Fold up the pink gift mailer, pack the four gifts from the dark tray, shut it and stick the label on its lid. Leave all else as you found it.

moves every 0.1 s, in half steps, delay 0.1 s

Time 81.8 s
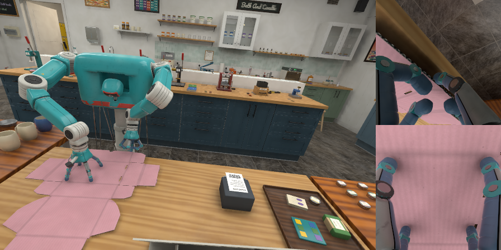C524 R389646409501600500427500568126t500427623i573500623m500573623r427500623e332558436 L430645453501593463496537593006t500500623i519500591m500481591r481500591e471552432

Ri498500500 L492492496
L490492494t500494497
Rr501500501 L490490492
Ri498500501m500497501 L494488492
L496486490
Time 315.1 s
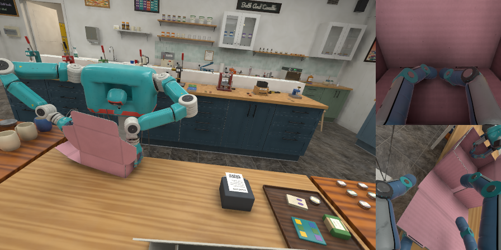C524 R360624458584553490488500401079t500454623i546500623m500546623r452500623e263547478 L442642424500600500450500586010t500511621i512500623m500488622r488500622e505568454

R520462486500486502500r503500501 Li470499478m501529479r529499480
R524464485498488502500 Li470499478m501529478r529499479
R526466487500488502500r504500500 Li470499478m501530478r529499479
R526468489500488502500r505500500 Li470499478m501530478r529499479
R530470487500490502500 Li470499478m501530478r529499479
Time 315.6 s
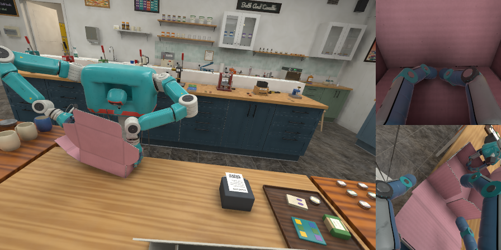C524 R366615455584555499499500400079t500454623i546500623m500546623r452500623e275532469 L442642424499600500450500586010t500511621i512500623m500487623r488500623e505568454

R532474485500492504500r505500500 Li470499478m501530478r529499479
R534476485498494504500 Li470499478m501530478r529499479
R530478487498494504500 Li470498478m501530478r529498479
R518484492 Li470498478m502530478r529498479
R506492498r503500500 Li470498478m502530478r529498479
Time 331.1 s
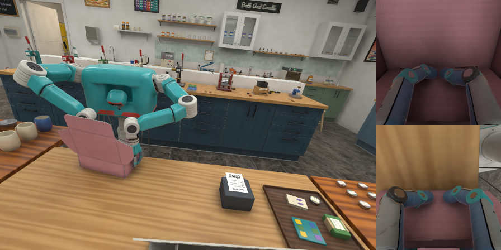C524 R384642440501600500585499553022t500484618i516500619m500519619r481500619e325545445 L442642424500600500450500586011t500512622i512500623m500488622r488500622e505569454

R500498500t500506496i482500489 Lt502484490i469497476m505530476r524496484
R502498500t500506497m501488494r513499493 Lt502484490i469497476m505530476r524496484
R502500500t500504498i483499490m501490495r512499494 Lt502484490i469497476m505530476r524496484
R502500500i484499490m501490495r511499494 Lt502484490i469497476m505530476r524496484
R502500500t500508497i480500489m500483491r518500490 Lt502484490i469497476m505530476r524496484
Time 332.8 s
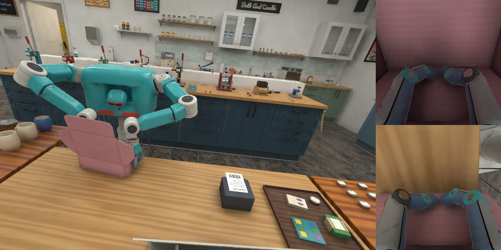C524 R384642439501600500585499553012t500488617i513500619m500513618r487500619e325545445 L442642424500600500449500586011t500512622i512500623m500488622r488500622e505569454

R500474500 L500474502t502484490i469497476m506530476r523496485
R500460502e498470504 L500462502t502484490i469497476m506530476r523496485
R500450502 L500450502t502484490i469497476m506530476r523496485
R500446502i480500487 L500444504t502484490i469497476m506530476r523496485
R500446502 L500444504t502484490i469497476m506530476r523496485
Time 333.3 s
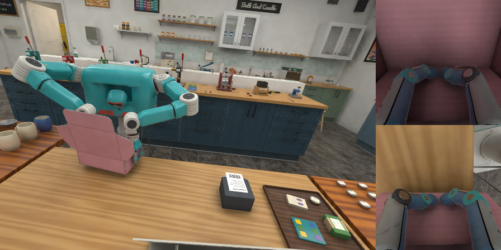C524 R384633439501600500585499553012t500488618i513500619m500513619r487500619e324538446 L442633424500600500449500586011t500512622i512500623m500488622r488500622e506563454

R500446502 L500444502t502484490i469497476m506530476r523496485
R500444500 L500444502t502484490i469497476m506530476r523496485
R500444500 L500444502t502484490i469497476m506530476r523496485
R500444500 L498444502t502484490i469497476m506530476r523496485
R500444500 L498444502t502484490i469497476m506530476r523496485
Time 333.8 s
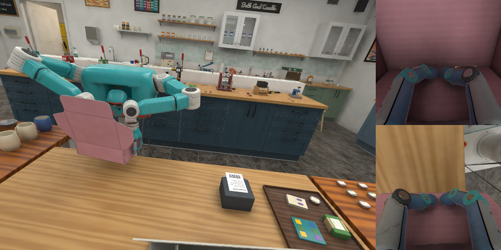C524 R384619439501600500585499553012t500488618i513500619m500513619r487500619e320530449 L442619424500600500449500586011t500512622i512500623m500488622r488500622e508556454

R500452500 L498452502t502484490i469497476m506531476r523496485
R500472502 L498472502t502484490i469497476m506531475r523496485
Lt502484490i469497476m506531475r523496485
Lt502484490i469497476m506531475r522496485
Lt502484490i469497476m506531475r522496485
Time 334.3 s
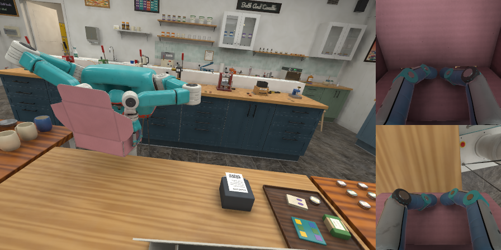C524 R383612439501600500585499553012t500488618i513500619m500513619r487500619e319526450 L442612424501600500449500586011t500512622i512500623m500488622r488500622e508553454

Lt502484490i469497476m506531475r522496485 B498500499
Lt502484490i469497476m506531475r522496485 B489500499
L500494504t502484490i469497476m506531476r522496486 B475500499
L500492510t502484490i469497476m506531476r522496486 B462500501
Lt502484490i469497476m506531476r522496486 B452500502
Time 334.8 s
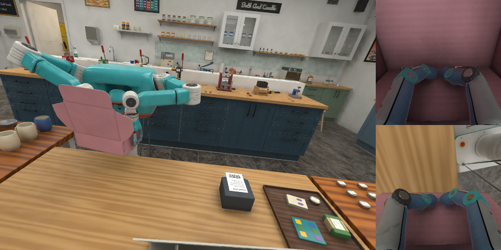C524 R383612446501600501585499552012t500488618i513500619m500513619r487500619e319526461 L442612431501600501450500586011t500512622i512500623m500488622r488500622e508552464

Lt502484490i469497476m506531476r522496486 B445500502
Lt502484490i469497476m506531476r522496486 B441499502
Lt502484490i469497476m506531476r522496486 B442499501
Lt502484490i469497476m506531475r522496486 B446500500
Lt502484490i469497476m506531475r522496486 B454500499
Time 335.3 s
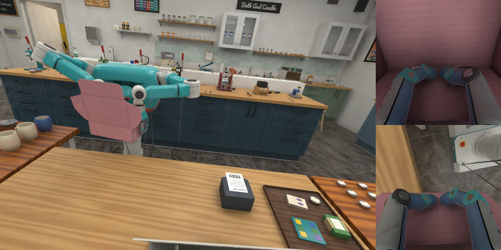C524 R384612477501600500585499553012t500488618i513500619m500513619r487500619e320526490 L443611462500600500449500586011t500512622i512500623m500488622r488500622e509553494

Lt502484490i469497476m506531475r522496486 B466500499
Lt502484490i469497476m506531475r522496486 B480500499
Lt502484490i469497476m506531475r522496486 B492500501
Lt502484490i469497476m506531475r522496486 B498500505
Lt502484490i469497476m506531475r522496486 B500500513
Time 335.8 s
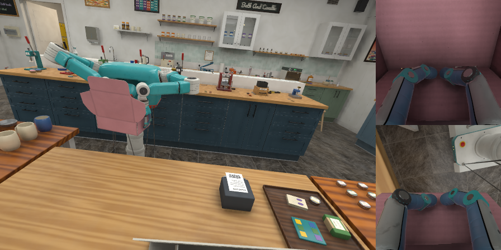C524 R385612489501600500585499553012t500488618i513500619m500513619r487500619e320526500 L443612474501600500449500586011t500512622i512500623m500488622r488500622e509553505

Lt502484490i469497476m506531475r522496486 B501500522
R502496504 Lt502484490i469497476m506531475r522496486 B501501529
Lt502484490i469497476m506531475r522496486 B501502536
R502498500 L502498502t502484490i469497476m506531475r522496486 B501503542
Lt502484490i469497476m506531475r522496486 B501504548
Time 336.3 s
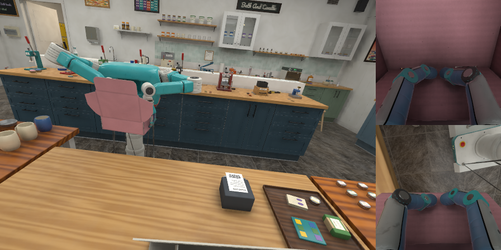C524 R393612488501600500579499561012t500488618i513500619m500513619r487500619e329526491 L453612479501600500441500581011t500512622i512500623m500488622r488500622e516553518

R502496500 Lt502484490i469497476m506531475r521496486 B500506553
Lt502484490i469497476m506531475r521496486 B500508558
Lt502484490i469497476m506531475r521496486 B501510564
R502498500 Lt502484490i469497476m506531475r521496486 B501512568
Lt502484490i469497476m506531475r521496487 B501515569
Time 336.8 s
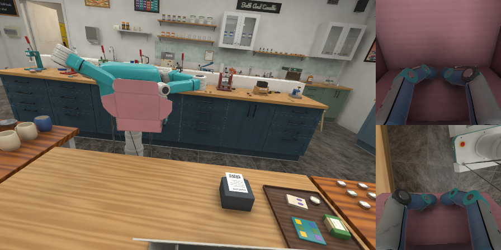C524 R412612489501600500564499577012t500488618i513500619m500513619r487500619e349526477 L472612494500600500424500565011t500512622i511500623m500488622r488500622e525553546

Lt502484490i469497476m506531475r521496487 B501517574
L499496502t502484490i469497476m506531475r521496487 B503520577
Lt502484490i469497476m506531475r521496487 B504522580
R504496502 Lt502484490i469497476m507531475r521496487 B504525576
L499496502t502484490i469497476m507531475r521496487 B504528569
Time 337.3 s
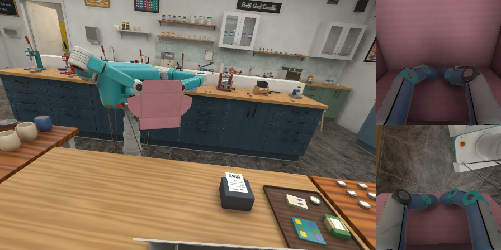C524 R437612497500600501537499593012t500488618i513500619m500513619r487500619e382526466 L493612519500600500408500539011t500512622i511500623m500488622r488500622e527553586

Lt502484490i469497476m507531475r521496487 B504531569
Lt502484490i469497476m507531475r521496487 B503533569
Lt502484490i469497476m507531475r521496487 B503536565
Lt502484490i469497476m507531475r521496487 B503539563
Lt502484490i469497476m507531475r521496487 B503543556
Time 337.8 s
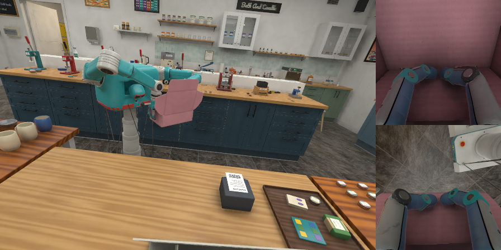C524 R459612510500600501506499600012t500488618i513500619m500513619r487500619e417526464 L506612549500600500400500509011t500512622i511500623m500488622r488500622e518553623

Lt502484490i469497476m507531475r521496487 B502545551
Lt502484490i469497476m507531475r521496487 B501547546
Lt502484490i469497476m507531475r521496487 B501550540
Lt502484490i469497476m507531475r521496487 B501553535
Lt502484490i469497476m507531475r521496487 B500555530
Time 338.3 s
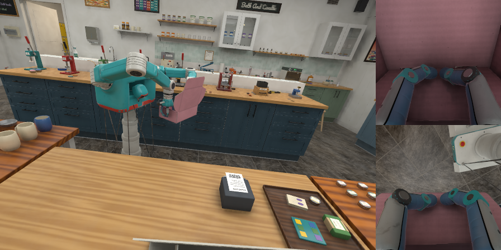C524 R475612525500600501481499598012t500488618i513500619m500513619r487500619e445526469 L510611574500600500401500483011t500512622i511500623m500488622r488500622e504553648

Lt502484490i469497476m507531475r521496487 B500557524
Lt502484490i469497476m507531475r521496487 B499559517
L499496498t502484490i469497476m507531475r521496487 B498560511
Lt502484490i469497476m507531475r521496487 B497561510
Lt502484490i469497476m507531475r520496487 B497562509
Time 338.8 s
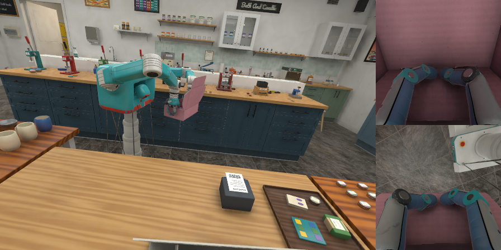C524 R483612533500600501469499595012t500488618i513500619m500513618r487500619e458526473 L511612587500600501404500471011t500512622i511500623m500488622r488500622e496553658

Lt502484490i469497476m507531475r520496487 B497563502
Lt502484490i469497476m507531475r520496487 B498564495
Lt502484490i469497476m507531475r520496487 B502564493
Lt502484490i469497476m507531475r520496488 B511564485
R502500500 Lt502484490i469497476m507531475r520496488 B520564480
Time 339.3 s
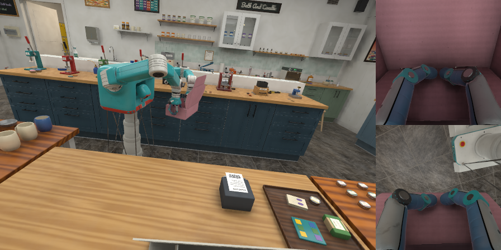C524 R486612536500600501464499593012t500488618i513500619m500513618r487500619e466526475 L512611591500600500406500467011t500512622i511500623m500488622r488500622e497552660

Lt502484490i469497476m507531475r520496488 B528564479
Lt502484490i469497476m507531475r520496488 B536563478
Lt502484490i469497476m507531475r520496488 B544562478
Lt502484490i469497476m507531475r520496488 B550561478
Lt502484490i469497476m507531475r520496488 B556560477
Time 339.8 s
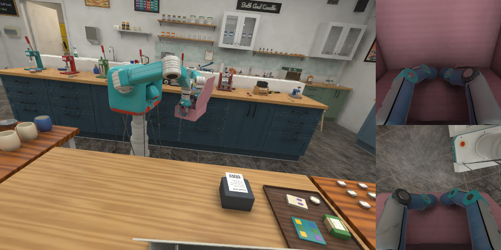C524 R508612532500600501464499593012t500488618i513500619m500513618r487500619e489526470 L534612587500600501406500466011t500512622i511500623m500488622r488500622e520553656

L500496498t502484490i469497476m507531475r520496488 B560559477
R500496500 Lt502484490i469497476m507531475r520496488 B563558477
Lt502484490i470497476m507531475r520496488 B565556476
Lt502484490i470497476m507531475r520496488 B566555476
Lt502484490i470496476m507531475r520496488 B565554476
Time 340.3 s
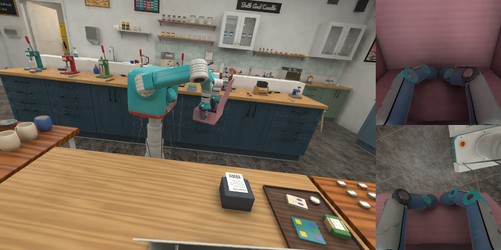C524 R543612524500600501464499593012t500488618i513500619m500513618r487500619e524526462 L569612579500600501406500466011t500512622i511500623m500488622r488500622e555553648

Lt502484490i470496476m507531475r520496488 B563553476
Lt502484490i470496476m507531475r520496488 B560552476
Lt502484490i470496476m507531475r520496488 B555551476
Lt502484490i470496476m507531475r520496488 B549550475
Lt502484490i470496476m507531475r520496488 B542549475
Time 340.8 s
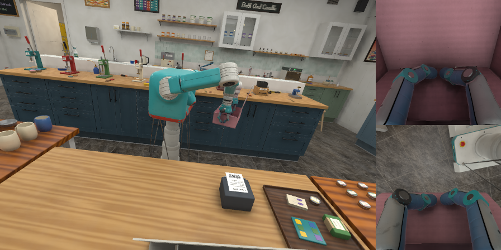C524 R577612517500600501464499593012t500488618i513500619m500513618r487500619e556526455 L602612572500600501406500466011t500512622i511500623m500488622r488500622e587553641

R496496501 Lt502484490i470496476m507531475r520496488 B535548475
Lt502484490i470496476m507531475r520496488 B527548475
Lt502484490i470496476m507531474r520496488 B517548475
Lt502484490i470496476m507531474r520496488 B508547475
Lt502484490i470496476m507531474r520496488 B501547473
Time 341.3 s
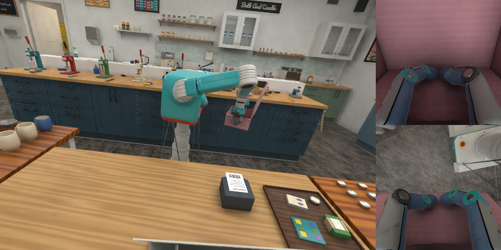C524 R593612514500600501464499593012t500488618i513500619m500513618r487500619e570526452 L619612569500600501406500466011t500512622i511500623m500488622r488500622e601552638

Lt502484490i470496476m507531474r520496488 B498547469
Lt502484490i470496476m507531474r520496488 B498546476
Lt502484490i470496476m507531474r519496488 B500544479
Lt502484490i470496476m507531474r519496488 B502544464
Lt502484490i470496476m507531474r519496488 B504544447
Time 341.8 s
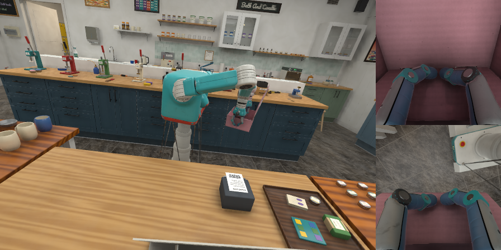C524 R593612510500600501469499595012t500488618i513500619m500513618r487500619e567526449 L622612563500600500404500471011t500512622i511500623m500488622r488500622e609552633

R497498497 L496496495t502484490i470496476m507531474r519496488 B505543432
Lt502484490i470496476m507531474r519496488 B506541424
R500498500 Lt502484490i470496476m507531474r519496488 B507539418
Lt502484490i470496476m507531474r519496488 B509536412
R499496498 L497496497t502484490i470496476m507531474r519496488 B511534408
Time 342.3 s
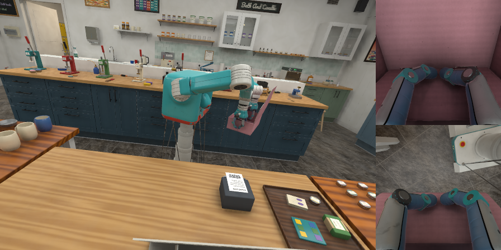C524 R591612496500600501485499599012t500488618i513500619m500513618r487500619e554526439 L628612544500600501401500487011t500512622i511500623m500488622r488500622e628553613

Lt502484490i470496476m507531474r519496488 B512531403
R500498500500502500500 Lt502484490i470496476m507531474r519496488 B513528399
Lt502484490i470496476m507531474r519496488 B514524396
Lt502484490i470496476m507531474r519496488 B515521394
R499496498 Lt502484490i470496476m507531474r519496488 B516517391
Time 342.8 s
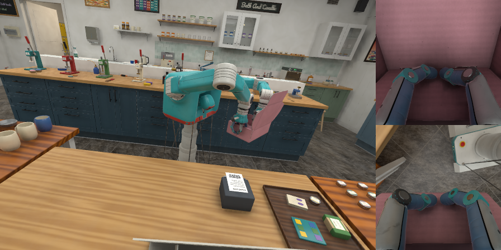C524 R583612475500600501512499599012t500488618i513500619m500513618r487500619e532526430 L631612511500600501401500514011t500512622i511500623m500488622r488500622e651553577

Lt502484490i470496476m507531474r519496488 B518514389
L499496499t502484490i470496476m507531474r519496488 B519510389
Lt502484490i470496476m507531474r519496488 B519507389
Lt502484490i470496476m507531474r519496488 B520503393
Lt502484491i470496477m507531475r519496489 B521499401
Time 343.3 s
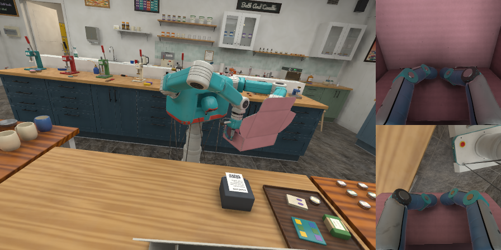C524 R566612453500600501544499590012t500488618i513500619m500513618r487500619e503526427 L624612471500600500411500545011t500512622i511500623m500488622r488500622e663553526

Lt502484491i470496477m507531475r519495489 B521496408
Lt502484490i470496476m507531474r519495488 B521493417
Lt502484490i470496477m507531475r519495489 B521490428
Lt502484490i470496477m507531475r519495489 B520487441
L500496502t502484490i470496477m507531475r519495489 B519484455
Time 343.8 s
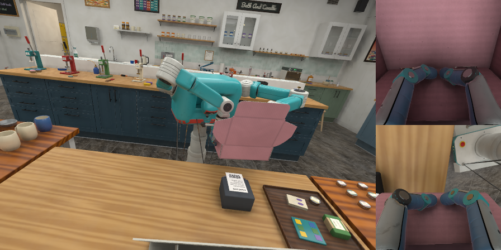C524 R542612436501600500572499569012t500488618i513500619m500513618r487500619e475526433 L602612433500600500432500573010t500512622i511500623m500488622r488500622e659553472

Lt502484490i470496477m507531475r519495489 B517482463
R502498500 Lt502484490i470496477m507531475r519495489 B514480467
Lt502484490i470496477m507531475r519495489 B511478472
R500496500 Lt502484490i470496477m507531475r519495489 B508476480
Lt502484490i470496477m507531475r519495489 B506474486
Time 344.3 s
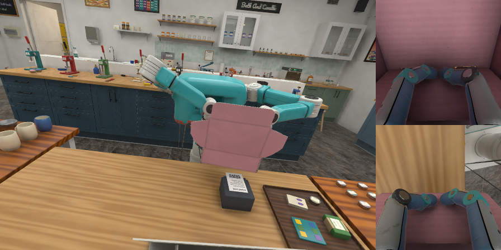C524 R526612426501600500585499553012t500488618i513500619m500513618r487500619e460526437 L584612411501600500449500586010t500512622i511500623m500488622r488500622e649553440

L502496504t502484490i470496477m507531475r519495489 B504473493
Lt502484490i470496477m507531475r519495489 B503471498
Lt502484490i470496477m507531475r519495489 B501471498
Lt502484490i470496477m507531475r519495489 B500470501
Lt502484490i470496477m507531475r519495489
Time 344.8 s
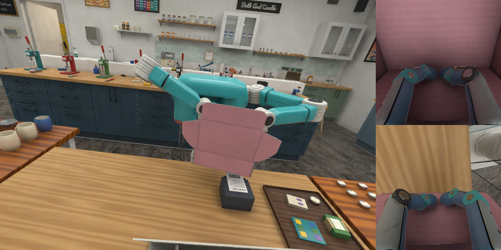C524 R522612424501600500588499548011t500488618i513500619m500513618r487500619e458526438 L580612406501600500453500588010t500512622i511500623m500488622r488500622e646553433

Lt502484490i470496477m507531475r519495489
R500498500500500500500 Lt502484490i470496477m507531475r519495489
Lt502484490i470496477m507531475r519495489
Lt502484490i470496477m507531475r519495489
Lt502484490i470496477m507531475r519495489
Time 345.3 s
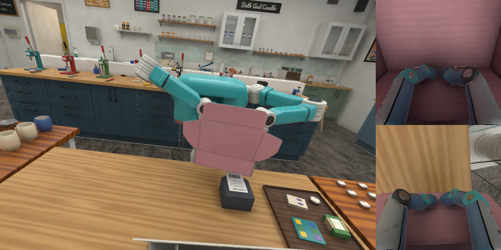C524 R522612424501600500587499549012t500488618i513500619m500513618r487500619e458526438 L580611407500600500453500588010t500512622i511500623m500488622r488500622e647553434

Lt502484490i470496477m507531475r519495489
Lt502484490i470496477m507531475r519495489
Lt502484490i470496477m507531475r519495489
Lt502484490i470496477m507531475r519495489
R488498503500500500500 L488498503500500500500t502484490i470496477m507531475r519495489 B500500500
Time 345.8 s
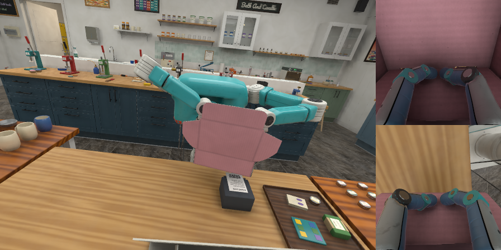C524 R522612424501600500587499549012t500488618i513500619m500513618r487500619e458526438 L580611407500600500453500588010t500512622i511500623m500488622r488500622e646553433

R466498502 L464498506t502484490i470496477m507531475r519495489
R446498504500498500500 L447496510500500500500t502484490i470496477m507531475r519495489
R444496506 L445494510500498500500t502484490i470496477m507531475r519495489
R446496508 L447494510t502484490i470496477m507531475r519495489
R446498506500498500500 L447496510t502484490i470496477m507531475r519495489
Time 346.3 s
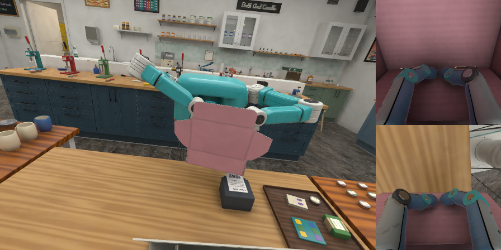C524 R511612425501600500587499550012t500488618i513500619m500513618r487500619e446525441 L569611408501600501452500588010t500512622i511500623m500488622r488500623e636554428

R444500504 L445496510500498502500t502484490i470496477m507531475r519495489
R442498504 L443498510t502484490i470496477m507531475r519495489
R442500504500498502500 L445500512t502484490i470496477m507531475r519495489
R442506506 L443506512498500500500t502484490i470496477m507531475r519495489
R442510508500498500500 L443512510498498500500t502484490i470496477m507531475r519495489
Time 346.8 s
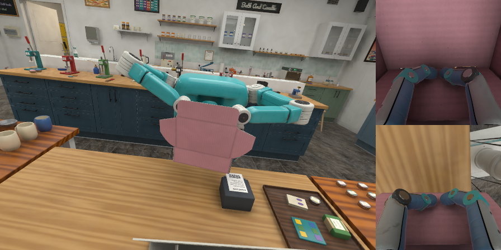C524 R495613426501600500586499552012t500488618i513500619m500513618r487500619e433526447 L554612410501600501450500587011t500512622i511500623m500488622r488500623e622555424

R442512508 L443512510t502484490i470496477m507531475r519495489
R442514506e460504527 L443512510500500502500t502484490i470496477m507531475r519495489
R442512502500498502500t500506497i482500489m500486491r515500491 L443512510t502484490i470496477m507531475r519495489
R450518502t500508496i480500487m500483490r518500489 L451518510500498500500t502484490i470496477m507531475r519495489
R464532503 L464530507t502484490i470496477m507531475r519495489
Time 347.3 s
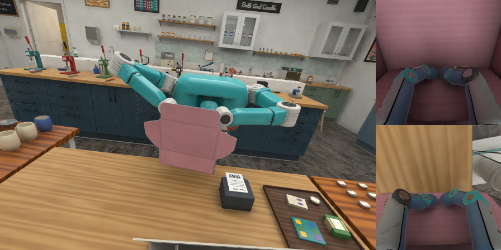C524 R479617427501600501585499553012t500488618i513500619m500513618r487500619e422528454 L538617412501600501449500586010t500512622i511500623m500488622r488500623e608558423

R476542504t500508495m500483489 L476540506t502484490i470496477m507531475r519495489
R482542503r518500488 L480542503t502484490i470496477m507531475r519495489
R484540503498500500500 L484540503t502484490i470496477m507531475r519495489
R492536505 L492538505t502484490i470496477m507531475r519495489
R498534504 L500536502t502484490i470496477m507531475r519495489
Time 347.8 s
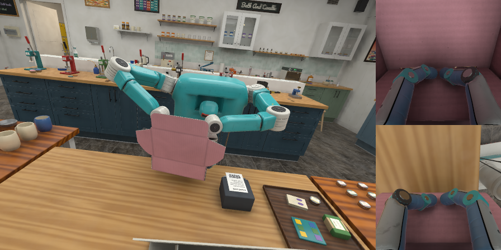C524 R473629427501600500584499554011t500488618i513500619m500513619r487500619e419535454 L532628413501600501448500586010t500512622i511500623m500488622r488500623e602565424

R502534502t500506497i483500490m500486492r515500491 L502534502t502484490i470496477m507531475r519495489
R500536502t500502499i487500493m500491495r510500494e511520485 L502534502t502484490i470496477m507531475r519495489
R500536502t500503498i486500492m500490494r511500493e511520485 L502534502t502484490i470496477m507531475r519495489
R500530500t500503498i487500493m500491495r510500494e507518489 L504528500t502484490i470496477m507531475r519495489
R500518500t500504498i486500492m500490494r511500494 L502516500t502484490i470496477m507531475r519495489
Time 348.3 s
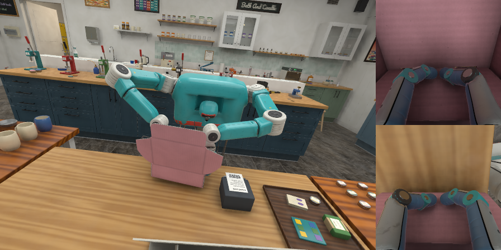C524 R473639428501600500585499553012t500487618i513500619m500513619r487500619e422541450 L532639413501600501448500586010t500512622i511500623m500488622r488500623e601571425

R498508502t500506497i483500490m500487492r514500492 L500508500t502484490i470496477m507531475r519495489
R498504502t500508495i481500488m500485490r517500489 L500506502t502484490i470496477m507531475r519495489
R500506502t500507496i483500489m500486491r515500491 L502508504t502484490i470496477m507531475r519495489
R500506502t500504498i486500492m500490494r511500493 L502506502t502484490i470496477m507531475r519495489
R500506502t500505497i483500490m500487492r514500491 L500504502t502484490i470496477m507531475r519495489
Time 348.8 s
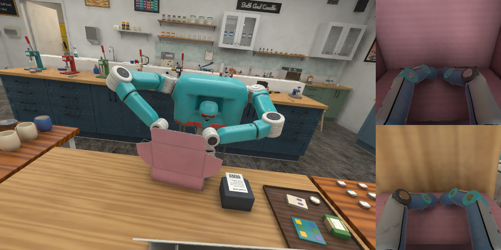C524 R473642427501600500584499554012t500488618i513500619m500513619r487500619e422542449 L532642413501600500448500586010t500512622i511500623m500488622r488500623e601572425

Rt500507495i481500488m500484490r517500489 Lt502484490i470496478m507531475r519495489
Rt500508495i480500486m500483489r518500488 Lt502484490i470496478m507531475r519495489
Lt502484490i470496478m507531475r519495489
Ri480500487 Lt502484490i470496478m507531475r519495489
Lt501492495i483498490m502518489r510497495
